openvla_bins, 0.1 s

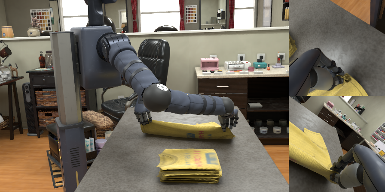R 355 138 1370, 17 81 56, 31 -58 76, 1, tips 15 36 125, 22 50 126, 6 53 127, -12 47 122, -28 49 109. L -9 124 1489, 16 81 56, 29 -58 76, 0, tips 13 -37 126, 24 -50 125, 3 -51 126, -12 -47 122, -28 -49 110. Base. Camera 543, -4 -97 -23

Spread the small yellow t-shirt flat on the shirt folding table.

127 135 126 129 128 128 0 128 128 128 128 128 128 128 128 128 128 128 128 128 128 128 127 134 126 129 128 127 0 128 128 128 128 128 128 128 128 128 128 128 128 128 128 128 128 128 128
